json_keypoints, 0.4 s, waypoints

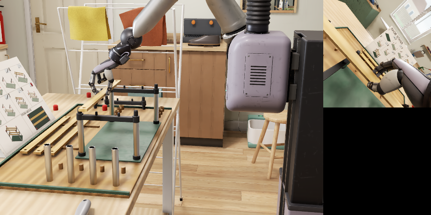R 525 -99 210, 1 0 -100, 100 0 1, 22, tips 12 22 104, 20 56 105, 5 57 105, -8 36 47. Base. Camera 115 1260 556, 15 -95 -27, -99 -15 0
{"arm": {"points": [523.9, -98.9, 330.2, 504.1, -99.3, 210.0, 545.7, -99.3, 210.3], "thumb": [12.5, 22.4, 104.3], "index": [20.4, 56.5, 105.5], "middle": [5.1, 56.7, 105.4], "ring": [-8.3, 35.9, 46.8]}, "base": [0.0, 0.0, 0.000]}

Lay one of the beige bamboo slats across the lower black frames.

{"arm": {"points": [529.2, -104.5, 327.4, 516.0, -104.2, 207.4, 543.1, -104.2, 207.5], "thumb": [13.3, 32.9, 101.9], "index": [19.4, 51.3, 104.0], "middle": [5.1, 51.7, 103.5], "ring": [-8.2, 36.0, 46.7]}, "base": [1.1, -1.3, 0.000]}
